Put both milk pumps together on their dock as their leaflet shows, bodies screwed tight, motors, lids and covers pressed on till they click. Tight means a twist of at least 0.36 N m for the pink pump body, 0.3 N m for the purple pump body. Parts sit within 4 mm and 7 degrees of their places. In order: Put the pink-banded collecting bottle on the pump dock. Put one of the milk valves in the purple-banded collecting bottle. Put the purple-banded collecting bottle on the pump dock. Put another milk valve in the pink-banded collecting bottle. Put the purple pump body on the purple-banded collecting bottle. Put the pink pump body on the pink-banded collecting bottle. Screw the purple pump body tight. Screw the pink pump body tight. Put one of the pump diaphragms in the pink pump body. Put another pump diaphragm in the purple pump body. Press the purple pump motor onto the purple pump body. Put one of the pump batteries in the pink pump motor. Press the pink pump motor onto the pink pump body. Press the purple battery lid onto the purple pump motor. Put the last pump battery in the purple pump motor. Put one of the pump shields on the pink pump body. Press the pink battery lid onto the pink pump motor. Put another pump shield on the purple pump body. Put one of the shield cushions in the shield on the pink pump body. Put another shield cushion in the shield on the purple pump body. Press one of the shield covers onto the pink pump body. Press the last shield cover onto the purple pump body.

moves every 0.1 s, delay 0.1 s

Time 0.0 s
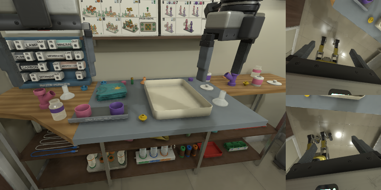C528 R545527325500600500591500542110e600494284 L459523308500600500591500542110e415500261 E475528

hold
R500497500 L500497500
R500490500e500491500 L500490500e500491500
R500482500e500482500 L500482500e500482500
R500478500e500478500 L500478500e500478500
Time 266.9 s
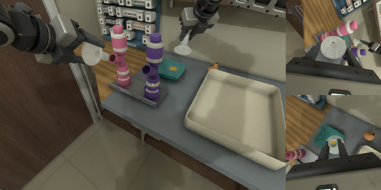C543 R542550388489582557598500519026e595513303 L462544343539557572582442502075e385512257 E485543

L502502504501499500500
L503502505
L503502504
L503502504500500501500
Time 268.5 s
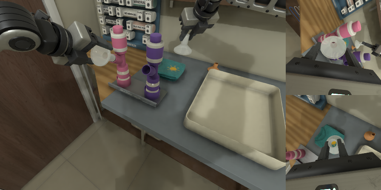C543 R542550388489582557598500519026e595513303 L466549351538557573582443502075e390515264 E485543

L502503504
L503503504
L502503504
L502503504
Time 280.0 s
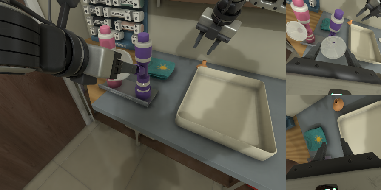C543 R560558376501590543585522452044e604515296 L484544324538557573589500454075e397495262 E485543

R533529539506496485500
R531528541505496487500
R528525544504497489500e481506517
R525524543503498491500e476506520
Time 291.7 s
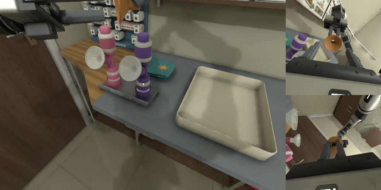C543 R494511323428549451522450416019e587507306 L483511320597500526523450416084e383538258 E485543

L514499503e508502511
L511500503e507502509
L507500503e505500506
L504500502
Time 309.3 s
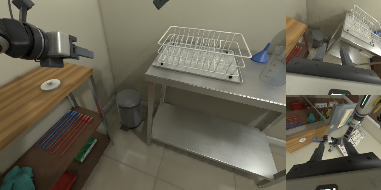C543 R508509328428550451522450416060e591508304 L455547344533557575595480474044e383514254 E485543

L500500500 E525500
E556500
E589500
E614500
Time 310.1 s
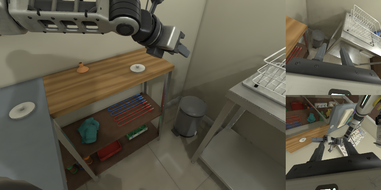C543 R571509297414550511461450423060e618508224 L542547344574557535554480418044e429514325 E526543

hold
hold
hold
hold
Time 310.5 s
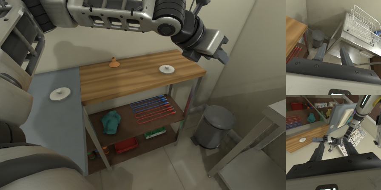C543 R579509288416550521453450428060e617508211 L555547338578557526544480413044e440514332 E533543

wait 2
L489504509498496502500
L477508519496492504500
L466512529494488506500
L458514535493485508500e476502494
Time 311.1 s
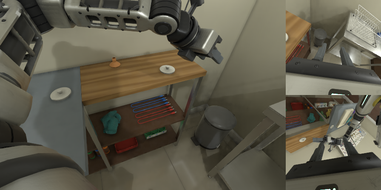C543 R579509288416550521453450428060e617508211 L548549344573561530552478418044e435515331 E533543

L454516538493484508500e477503493
L453516538494483508500e478504493
L452516539494482508500e481504493
L453515539495482507500e484505494
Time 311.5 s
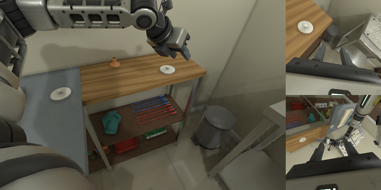C543 R579509288416550521453450428060e617508211 L528556361556573540574478436044e425517328 E533543

L453516538496482507500e485504494
L452516538496481507500e489502495
L452515538497481506500
L453514538498481506500
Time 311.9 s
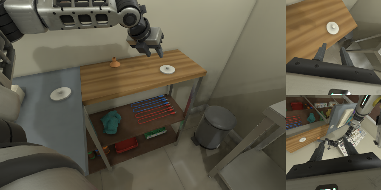C543 R579508288416550521453450428060e617508211 L507563378536580548590483461044e419518325 E533543

L452515538498481506500
L452515538499480506500
L452515538500480506500e503501502
L453513538501481506500e504500502
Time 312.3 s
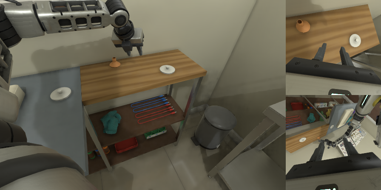C543 R579508288416550521453450428060e617508211 L485570395513584553599491490044e418520325 E533543

L454512537502481505500e507502504
L455513534502482505500e508505505
L464511528502485504500e509504505
L474508521502489503500e510501505
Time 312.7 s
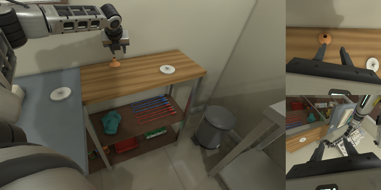C543 R579509288416550521453450428060e617508210 L465576410492583555598498517044e422522327 E533543

L486503512501494502500e506500502
hold
hold
hold
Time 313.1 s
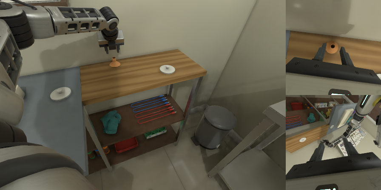C543 R579508288416550521453450428060e617508211 L460577415486582555597500525044e423522328 E533543

R491501505506500502524 L500506504
R481502511512501505500 L499513508
R473502517517502507500 L499518509501501500500
R467502520521503508500 L499519508
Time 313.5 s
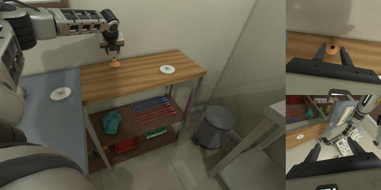C543 R573509292414543527454457422084e618512209 L459580417486582555597500525044e425524329 E533543

R464502521524504509500 L499519504
R463502522525505508500e504518499 L500517501
R464503522524507507500e503518502 L500512500
R466502520523507507500e502521507 L500508500500500500460
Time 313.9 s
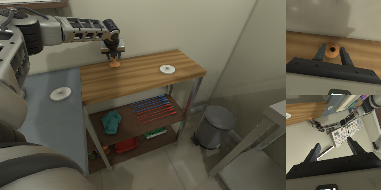C543 R557510301412519544453481414084e620520209 L459589419486582556597500524044e427527330 E533543

R473502516519507505500 L500504500500500500460
R481501512514506504500 L500502500500500500468
R489500506508503502500
L500500500
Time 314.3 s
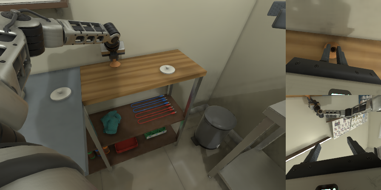C543 R546511307416501554446499416084e620527213 L459590419486582556597500524020e427527330 E533543

L501495499
L501487496
R500500500 L502477491
L504469486
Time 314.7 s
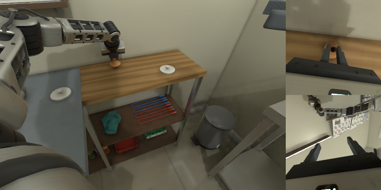C543 R546511308416500555445500416084e620527213 L459586417486582556597500524020e425525329 E533543

L509465478498499497500
L515465471495498493500
L523468465492497489500e490487493
L529472460489495485500e493487494
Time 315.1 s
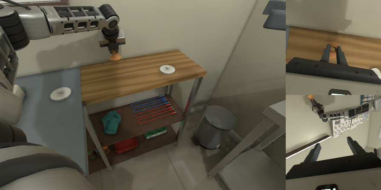C543 R546511308416500554446500416084e620527213 L464571407491585552596494526020e419520326 E533543

L532474457487494483500
L534475457485494482500
L534475457484494482500
L535474456484494483500
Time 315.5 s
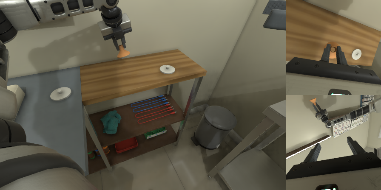C543 R546511308416500554446500416084e620527213 L479559388510593535590476537020e417517324 E533543

L535473456484494484500
L535473456483494484500e503492500
L534473455481494485500e504491500
L534473456481494486500e505493501
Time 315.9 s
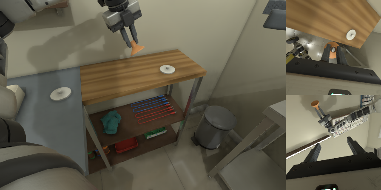C543 R546511308416500554446500416084e620527213 L493547369531594514578467552020e418514324 E533543

L535472456481494487500e505494501
L535471456480494487500e507494502
L534471456479494488500e507495502
L533471456479495489500e509495503
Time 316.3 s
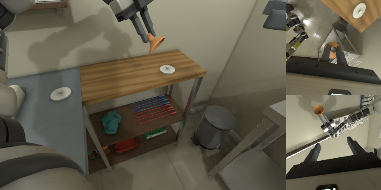C543 R546511308416500554446500416084e620527213 L508535349548587491566470569020e421511325 E533543

L533471456479496489500e509495503
L533471456479496490500
L531471457479496491500
L530472460479497492500
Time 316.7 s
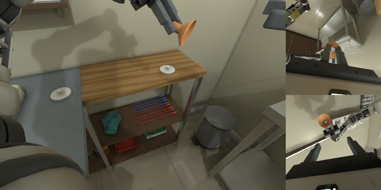C543 R546511308416500555445500416084e620527213 L522522330562573469558485580020e426509326 E533543

L525476467482498494500
L518483476487499495500
L509491487493499497500
hold
